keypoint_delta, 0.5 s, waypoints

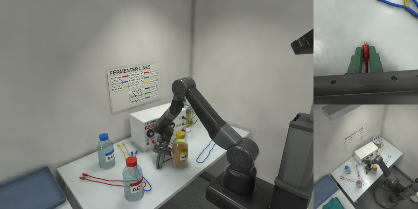R -6 760 993, -25 74 -62, -92 0 38, 13. Base. Camera 1537, -1 33 94, 100 3 0

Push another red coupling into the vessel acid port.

R497487499487500504511500494 B500500500
